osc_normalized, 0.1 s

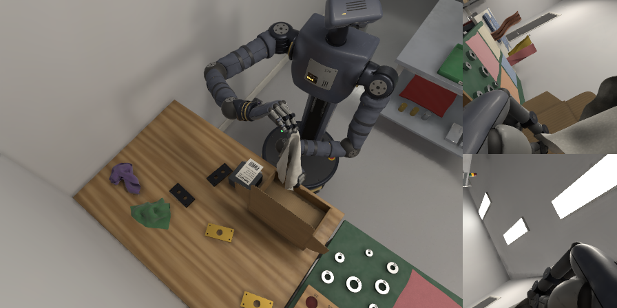R 541 79 591, 24 96 -17, -45 27 85, 0, tips 13 43 124, 20 48 125, 4 49 127, -13 47 121, -27 49 110. L 563 129 222, 97 10 24, 10 -99 0, 0, tips 11 -44 124, 22 -48 125, 6 -45 62, -10 -43 56, -22 -42 51. Base. Camera 1016 226 1386, -34 -29 -89, -56 82 -5

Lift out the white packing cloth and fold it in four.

[0.000, 0.000, 0.000, 0.000, 0.000, 0.000, 1.00, 0.000, 0.000, 0.000, 0.000, 0.000, 0.000, 0.000, 0.000, 0.000, 0.000, 0.000, 0.000, 0.000, 0.000, 0.000, 0.000, 0.000, 0.000, 0.000, 0.000, 0.000, 1.00, 0.000, 0.000, 0.000, 0.000, 0.000, 0.000, 0.000, 0.000, 0.000, 0.000, 0.000, 0.000, 0.000, 0.000, 0.000, 0.000, 0.000, 0.000]
